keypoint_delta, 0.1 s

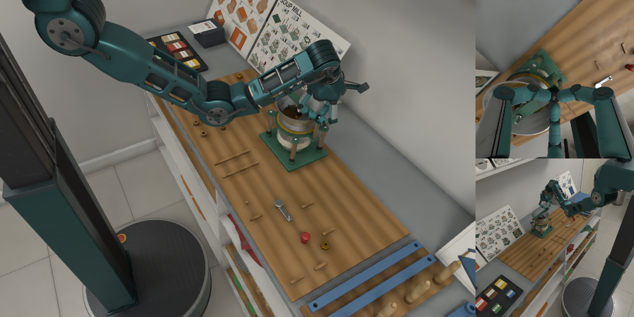R 234 656 716, 0 100 0, -63 1 -77, 14, tips 0 -16 136, 12 7 137, -14 8 136. Base. Camera 864, 0 76 65, 100 0 0

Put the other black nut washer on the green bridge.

R500502500491500489509500510t500503497i494497496m505496497 B500500500
